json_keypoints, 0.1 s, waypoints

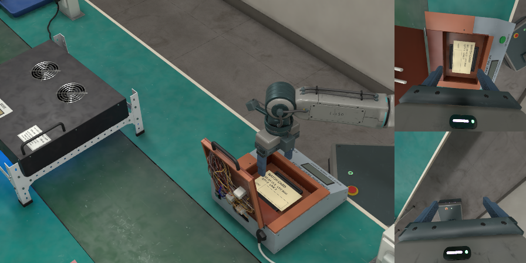R 725 -239 325, 0 0 -100, 0 -100 0, 110. L 484 548 182, 3 3 -100, -70 -71 -5, 84. Camera 488 1674 1394, 12 -71 -70, -99 -11 -6
{"right": {"points": [724.8, -238.7, 444.7, 724.6, -173.9, 324.6, 724.6, -303.9, 324.9]}, "left": {"points": [480.4, 543.6, 301.6, 447.9, 510.6, 179.3, 521.1, 584.5, 184.2]}}

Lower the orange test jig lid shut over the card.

{"right": {"points": [724.8, -238.9, 444.7, 724.6, -174.1, 324.6, 724.6, -304.1, 324.8]}, "left": {"points": [498.8, 560.0, 386.4, 481.9, 543.8, 263.5, 531.1, 593.4, 270.3]}}
